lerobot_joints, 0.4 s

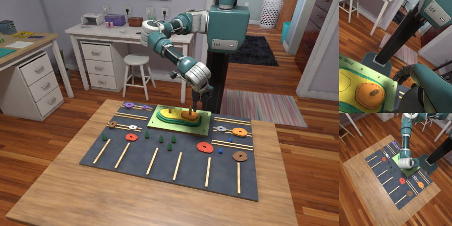R joints 94 27 -105 78 128 -98 -121, 485 -74 126, -1 -1 -100, -98 18 1, 65, tips 15 7 124, 24 87 125, 6 87 125, -10 40 66, -21 39 59. Torso joints 616. Camera 1282 -30 667, -78 -17 -60, -21 98 0
{"j1.pos": 94.2, "j2.pos": 26.9, "j3.pos": -104.7, "j4.pos": 77.9, "j5.pos": 128.3, "j6.pos": -98.0, "j7.pos": -120.7, "grip.pos": 68, "thumb_x.pos": 15.1, "thumb_y.pos": 7.0, "thumb_z.pos": 124.4, "index_x.pos": 23.6, "index_y.pos": 87.3, "index_z.pos": 125.2, "middle_x.pos": 6.3, "middle_y.pos": 86.6, "middle_z.pos": 125.4, "ring_x.pos": -10.0, "ring_y.pos": 40.3, "ring_z.pos": 65.9, "little_x.pos": -21.0, "little_y.pos": 39.2, "little_z.pos": 59.3, "t1.pos": 615.9}

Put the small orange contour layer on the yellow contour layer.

{"j1.pos": 93.7, "j2.pos": 17.9, "j3.pos": -104.0, "j4.pos": 71.2, "j5.pos": 130.2, "j6.pos": -96.8, "j7.pos": -118.1, "grip.pos": 65, "thumb_x.pos": 15.1, "thumb_y.pos": 7.7, "thumb_z.pos": 124.4, "index_x.pos": 23.6, "index_y.pos": 84.7, "index_z.pos": 125.3, "middle_x.pos": 6.3, "middle_y.pos": 85.9, "middle_z.pos": 125.3, "ring_x.pos": -9.9, "ring_y.pos": 40.3, "ring_z.pos": 66.6, "little_x.pos": -21.6, "little_y.pos": 39.2, "little_z.pos": 59.7, "t1.pos": 612.7}
